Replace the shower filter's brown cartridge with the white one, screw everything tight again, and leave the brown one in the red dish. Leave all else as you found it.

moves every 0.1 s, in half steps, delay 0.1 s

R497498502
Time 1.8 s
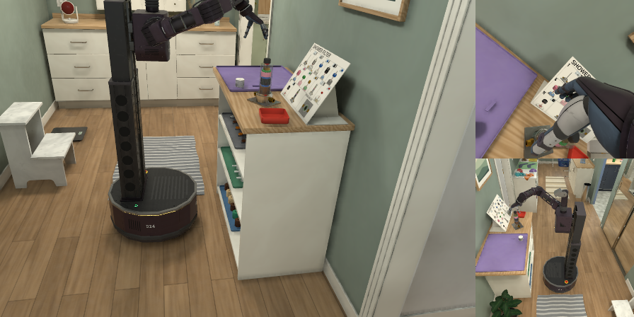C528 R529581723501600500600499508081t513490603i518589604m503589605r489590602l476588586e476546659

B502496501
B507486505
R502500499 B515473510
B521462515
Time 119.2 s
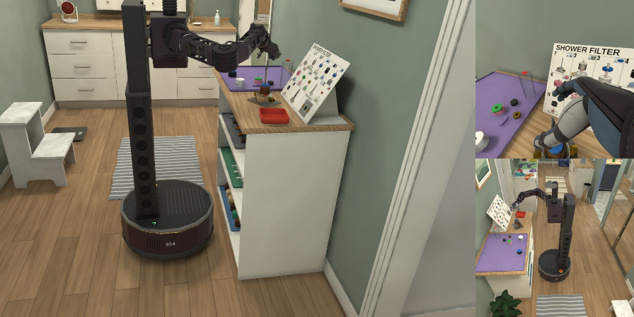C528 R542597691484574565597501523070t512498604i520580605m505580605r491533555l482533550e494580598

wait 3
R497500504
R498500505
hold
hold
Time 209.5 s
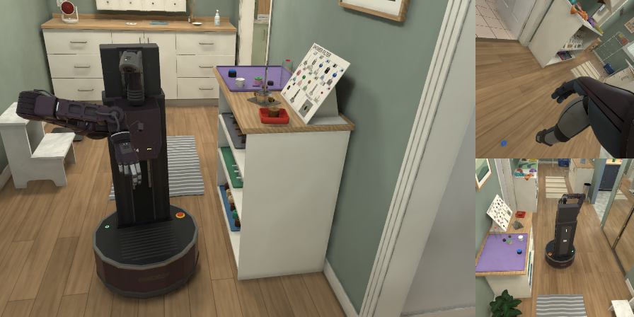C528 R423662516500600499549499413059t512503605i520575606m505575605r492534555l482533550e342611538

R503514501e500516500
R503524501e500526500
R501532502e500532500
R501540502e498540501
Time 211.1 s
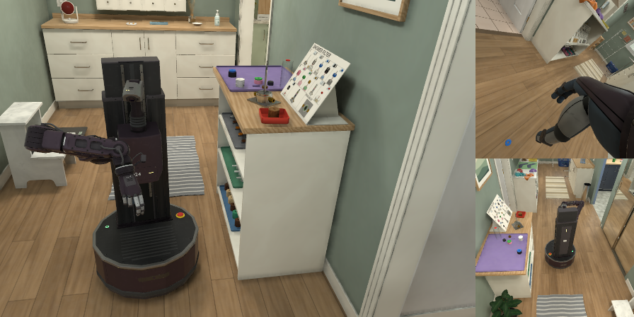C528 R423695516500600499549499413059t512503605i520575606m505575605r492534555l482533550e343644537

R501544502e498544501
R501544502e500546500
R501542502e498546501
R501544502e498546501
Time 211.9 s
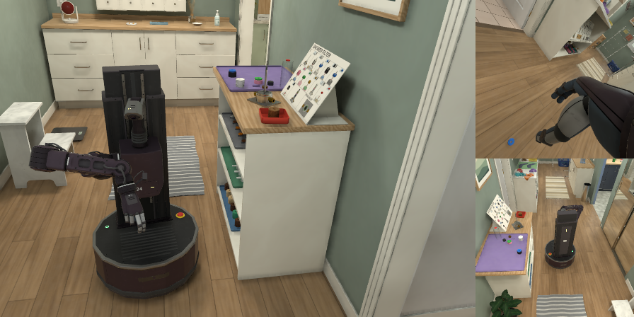C528 R423713516500600499549499413059t512503605i520575606m505575605r492534555l482533550e343662537

R500542500e500546500
R501544502e500546500
R503546501e500546500
R503546501e500546500
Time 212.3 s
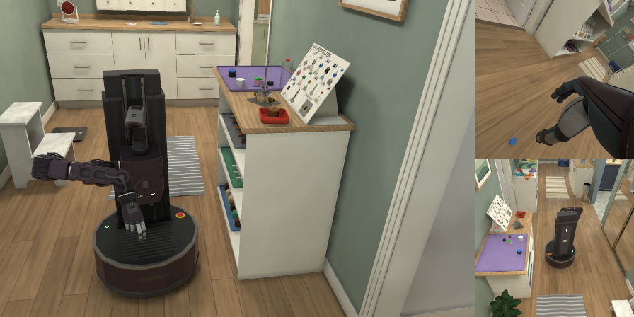C528 R423722516500600499549499413059t512503605i520575606m505575605r492534555l482533550e343671537

R500544500e498546501
R501546502e498546501
R501548502e500548500
R501544502e500548500
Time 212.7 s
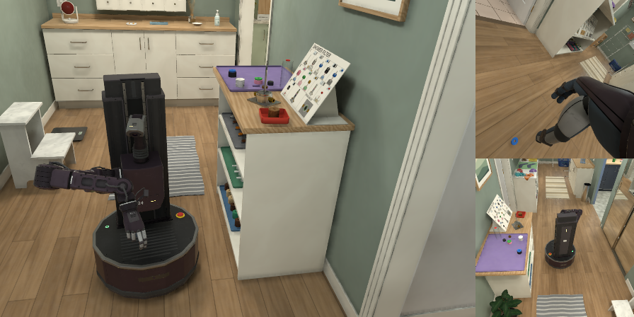C528 R423731516500600499549499413059t512503605i520575606m505575605r492534555l482533550e343680538

R500538500e498544501
R500530500e497538504
R501522502e499528503
R501512502
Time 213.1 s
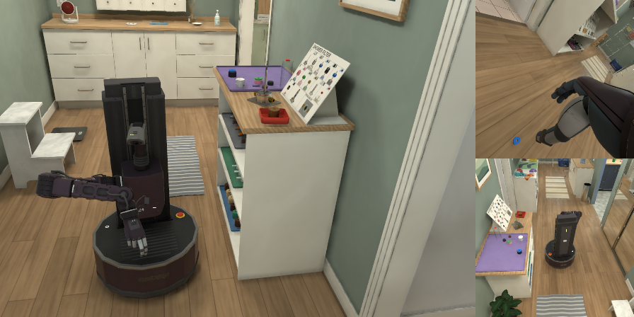C528 R423739516500600499549499413059t512503605i520575606m505575605r492534555l482533550e342688538

hold
hold
R495526496
R489552488
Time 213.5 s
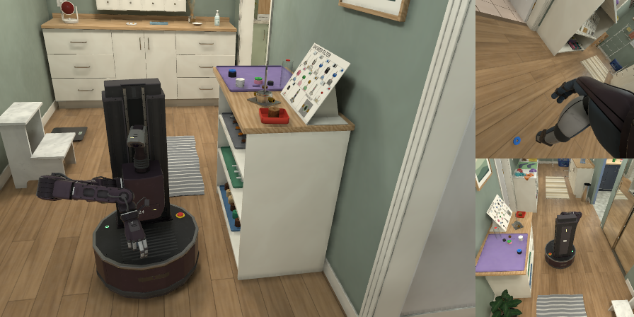C528 R423740516500600499549499413059t512503605i520575606m505575605r492534555l482533550e342689537

R482584476500502500500
R480606468500504500500
R476622465500508500500e492564473
R474628466500510500500e497566474
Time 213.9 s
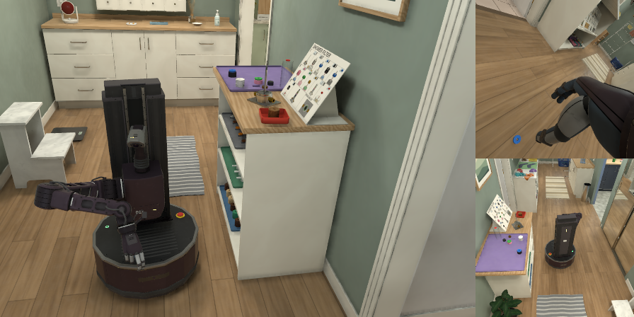C528 R418761510500600500546500411059t512503605i520575606m505575605r492534555l482533550e340700532

R475630468498510501500
R476636470498512501500
R479636471497512499500
R479638471499512498500e510586481
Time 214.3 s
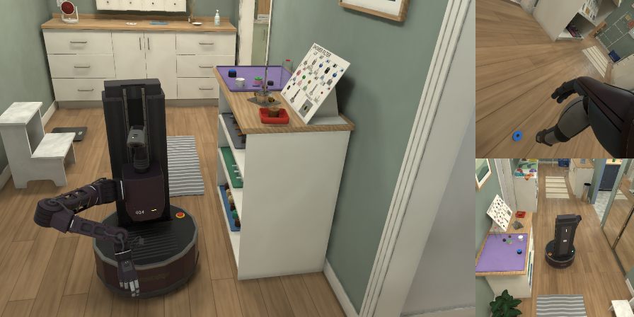C528 R414784504499600500540500409059t512503605i520575606m505575605r492534555l482533550e341716527

R479636471500512500500e515586485
R478634473498512501500
R481634474498514501500e519592494
R485636477497514499500e526588497
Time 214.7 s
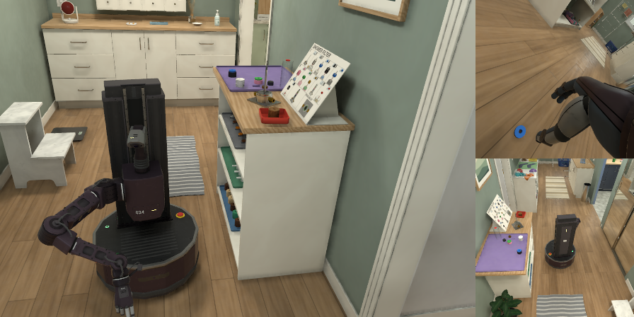C528 R410811499499600500533500406059t512503605i520575606m505575605r492534555l482533550e344734525

R488636479497512499500e535590501
R490636483497510499500e534596508
R489632485498508501500e534594515
R490620490e532588521
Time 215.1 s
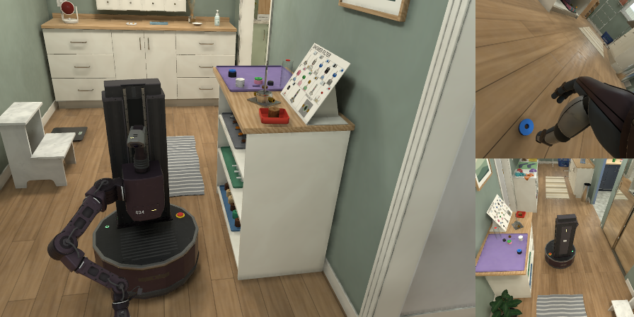C528 R407839495499600500526500403059t512503605i520575606m505575605r492534555l482533550e351752526

R494598494499504498500e530572520
R498568497e523552517
R501536497
R500512500498500501500
